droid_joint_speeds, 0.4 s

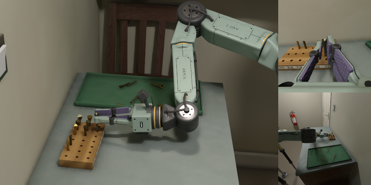R joints 32 101 -117 128 0 -93 -57, 794 151 75, 99 -2 -10, -2 -100 -8, 10. Torso joints 600. Base. Camera 635 1270 790, 4 -87 -49, -100 -7 4

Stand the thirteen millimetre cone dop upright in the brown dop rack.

[-0.02, -0.03, -0.04, -0.02, -0.04, -0.01, 0.01, 1.00, 0.000, 0.000, 0.000, 0.000]
